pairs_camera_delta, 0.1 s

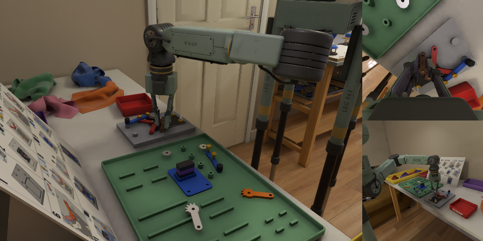R -56 -2 848, -1 89 45, -99 -8 14, 18. Camera 436, 1 -89 -45

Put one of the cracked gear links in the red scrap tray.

position x=+0 y=+1 z=+0
